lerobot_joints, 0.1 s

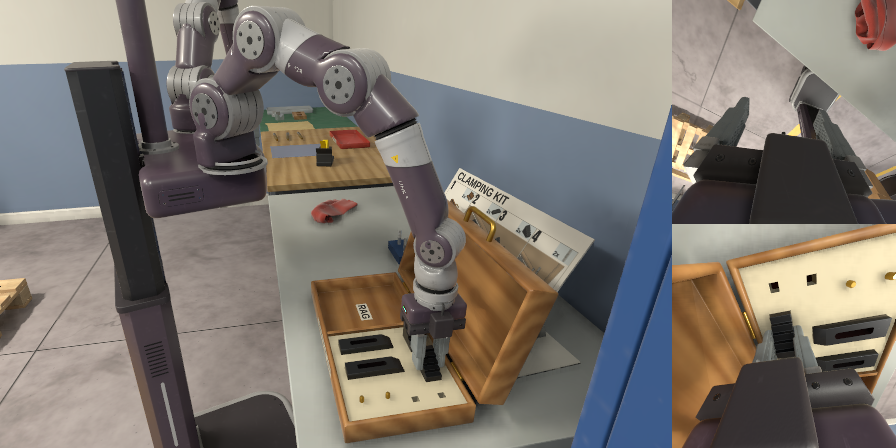R joints 57 45 53 55 0 26 49, 284 -537 56, 0 1 -100, -96 28 0, 28. L joints 51 22 7 132 0 18 -40, 243 411 254, 1 1 -100, 18 -98 -1, 94. Torso joints 881. Base. Camera -110 -999 572, 39 83 -40, 90 -44 -1
{"right_j1.pos": 57.3, "right_j2.pos": 45.3, "right_j3.pos": 53.3, "right_j4.pos": 55.3, "right_j5.pos": 0.0, "right_j6.pos": 26.4, "right_j7.pos": 48.7, "right_grip.pos": 30, "left_j1.pos": 50.6, "left_j2.pos": 21.9, "left_j3.pos": 7.4, "left_j4.pos": 132.1, "left_j5.pos": 0.0, "left_j6.pos": 18.1, "left_j7.pos": -40.3, "left_grip.pos": 100, "t1.pos": 880.7, "forward.pos": 0.0, "left.pos": 0.0, "turn_left.pos": 0.0}

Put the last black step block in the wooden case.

{"right_j1.pos": 57.2, "right_j2.pos": 45.7, "right_j3.pos": 53.2, "right_j4.pos": 55.1, "right_j5.pos": 0.0, "right_j6.pos": 26.5, "right_j7.pos": 48.9, "right_grip.pos": 19, "left_j1.pos": 50.5, "left_j2.pos": 21.9, "left_j3.pos": 7.4, "left_j4.pos": 132.1, "left_j5.pos": -0.1, "left_j6.pos": 18.2, "left_j7.pos": -40.2, "left_grip.pos": 100, "t1.pos": 880.5, "forward.pos": -0.1, "left.pos": -0.1, "turn_left.pos": 0.0}
